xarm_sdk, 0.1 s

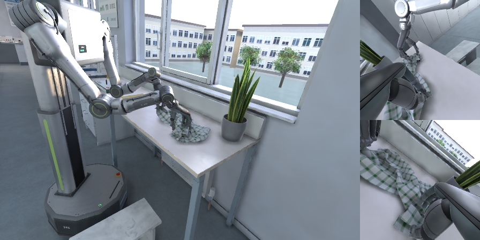R 690 -61 917, 1 1 -100, 71 71 1, 56, tips 18 19 148, 25 92 149, 5 92 149, -15 93 144, -32 95 130. L 522 163 943, 0 -1 -100, -64 77 -1, 0, tips 18 -46 148, 26 -62 150, 2 -59 149, -15 -57 145, -33 -60 130. Camera 738 -1000 1380, -4 91 -41, 99 8 9
right.set_servo_cartesian([690.2, -61.4, 917.2, 179.2, 0.3, 135.0])
right.set_gripper_position(415)
right.move_thumb(17.8, 18.7, 148.0)
right.move_index(25.4, 92.2, 148.8)
right.move_middle(4.7, 92.3, 148.9)
right.move_ring(-15.1, 92.8, 144.3)
right.move_little(-32.3, 95.2, 130.2)
left.set_servo_cartesian([522.5, 163.0, 943.3, -179.5, -0.1, -140.2])
left.set_gripper_position(0)
left.move_thumb(18.1, -45.7, 148.4)
left.move_index(26.5, -61.5, 150.1)
left.move_middle(2.1, -58.5, 149.1)
left.move_ring(-14.8, -57.1, 144.9)
left.move_little(-33.2, -59.6, 129.9)

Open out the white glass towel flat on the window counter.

right.set_servo_cartesian([689.3, -61.4, 917.1, 178.0, 0.3, 134.9])
right.set_gripper_position(417)
right.move_thumb(17.8, 20.0, 148.0)
right.move_index(25.3, 92.2, 148.8)
right.move_middle(4.7, 92.4, 148.8)
right.move_ring(-15.1, 93.0, 144.3)
right.move_little(-32.3, 95.4, 130.2)
left.set_servo_cartesian([522.6, 162.9, 943.2, -179.5, -0.1, -140.2])
left.move_thumb(23.0, -89.1, 126.4)
left.move_index(22.0, -35.3, 138.0)
left.move_middle(5.4, -47.4, 143.1)
left.move_ring(-14.8, -57.8, 144.9)
left.move_little(-33.1, -59.6, 129.9)
